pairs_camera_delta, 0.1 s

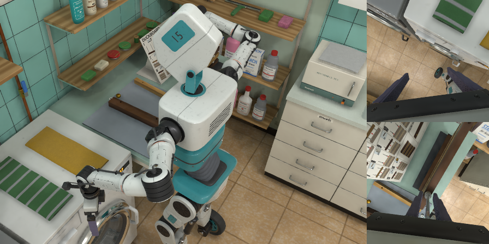R 70 -378 2101, -5 71 71, 98 17 -10, 34. L -338 370 1459, -4 71 70, -9 -70 71, 128. Base. Camera 2254, 5 -71 -71

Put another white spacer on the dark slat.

R: position x=+0 y=+3 z=-6 | L: position x=+0 y=+0 z=+0 | base forward=+0 left=+0 turn_left=+0.0
